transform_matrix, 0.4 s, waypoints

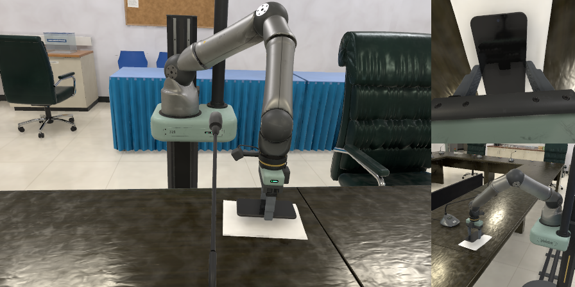R 511 252 797, 0 0 -100, -100 9 0, 72. Camera 1160 68 1239, -92 6 -38, 5 100 4
matrix: -0.086 -0.996 -0.003 0.511 -0.996 0.086 0.001 0.252 0.000 0.003 -1.000 0.797; gripper: 0.072

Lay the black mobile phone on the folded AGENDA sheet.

matrix: -0.085 -0.996 -0.003 0.511 -0.996 0.085 0.001 0.251 0.000 0.003 -1.000 0.769; gripper: 0.060
